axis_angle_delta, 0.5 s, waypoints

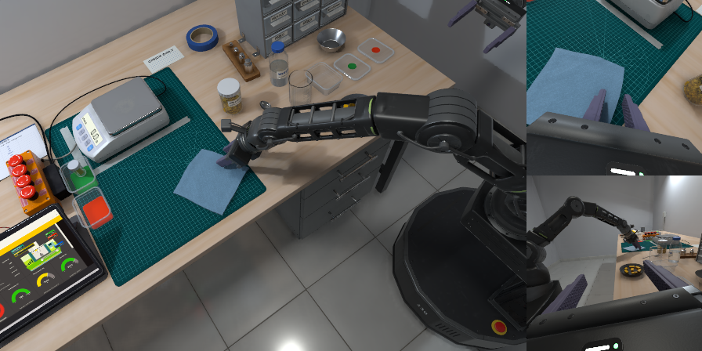R 467 -66 916, -6 99 -10, 99 7 13, 110. L 633 652 777, 52 34 -79, 54 -84 0, 34. Camera 84 824 1622, 44 -23 -87, -57 -82 -7

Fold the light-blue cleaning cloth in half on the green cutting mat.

right position: 0.0 0.0 0.0; rotation: 0.46 -0.88 -0.09 0.1
left position: -0.1 0.0 0.1
